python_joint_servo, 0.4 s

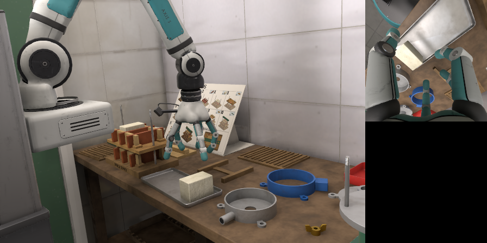R joints 23 22 133 7 26 -18, 404 -129 133, 0 6 -100, 98 -20 -1, 104, tips 0 -90 146, 41 -13 147, 25 35 147, -28 38 147, -112 -36 129. Torso joints 754. Base. Camera -241 -822 423, 65 73 -21, 73 -67 -9
arm.servo_j([0.398, 0.376, 2.330, 0.123, 0.460, -0.310])
arm.gripper.move(0.104)
arm.move_thumb(0.000, -0.090, 0.146)
arm.move_index(0.041, -0.013, 0.147)
arm.move_middle(0.025, 0.035, 0.147)
arm.move_ring(-0.028, 0.038, 0.147)
arm.move_little(-0.112, -0.036, 0.129)
torso.move(0.754)
base.move(0.000, 0.000, 0.000)

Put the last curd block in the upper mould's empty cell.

arm.servo_j([0.510, 0.527, 2.256, 0.114, 0.382, -0.417])
arm.move_index(0.041, -0.014, 0.147)
arm.move_ring(-0.028, 0.038, 0.148)
arm.move_little(-0.111, -0.036, 0.130)
